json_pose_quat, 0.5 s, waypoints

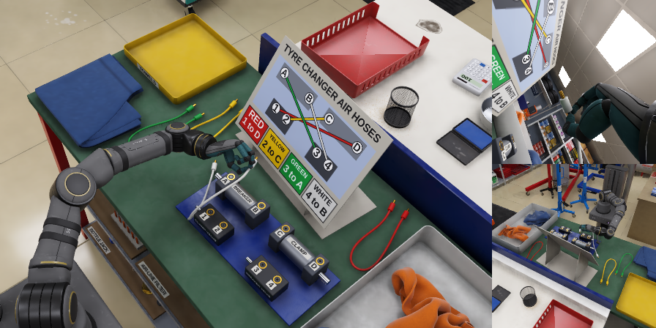R 610 19 191, 6 -93 -35, 45 -29 85, 0, tips 15 30 91, 16 44 93, 5 37 55. Base. Camera 36 -594 1315, 41 45 -80, 77 -63 4
{"arm": {"position": [0.610, 0.019, 0.191], "rotation": [0.559, 0.796, 0.207, -0.105], "gripper": 0.000, "thumb": [0.015, 0.030, 0.091], "index": [0.016, 0.044, 0.093], "middle": [0.005, 0.037, 0.055]}, "base": [0.000, 0.000, 0.000]}

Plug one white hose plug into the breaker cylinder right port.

{"arm": {"position": [0.613, 0.006, 0.195], "rotation": [0.602, 0.723, 0.247, -0.231], "gripper": 0.001, "thumb": [0.015, 0.035, 0.089], "index": [0.017, 0.040, 0.090], "middle": [0.005, 0.037, 0.056]}}
